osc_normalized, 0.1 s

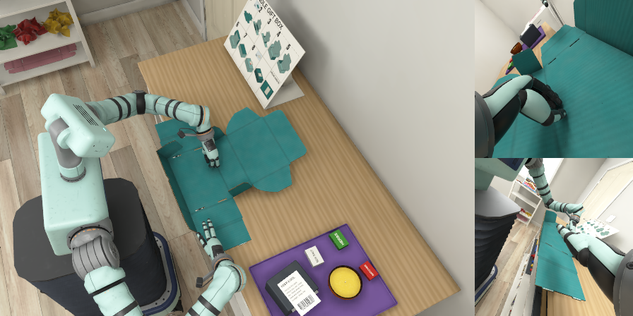R 375 -232 909, -19 33 -93, 17 94 30, 25, tips 47 87 63, 22 121 81, 4 129 86. L 476 108 853, -6 -1 -100, -32 95 1, 9, tips 14 -23 103, 18 -43 103, 4 -46 103. Base. Camera 313 -709 2202, 17 51 -84, 95 -30 1

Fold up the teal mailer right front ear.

[-0.143, 0.030, -0.045, 0.036, 0.087, -0.055, 0.37, 0.000, 0.000, 0.000, 0.000, 0.000, 0.000, 0.000, 0.000, 0.000, 0.000, 0.000, 0.000, 0.000, 0.000, 0.000, 0.99, 0.000, 0.000, 0.000, 0.000, 0.000, 0.000, 0.000, 0.000, 0.000, 0.000, 0.000, 0.000]
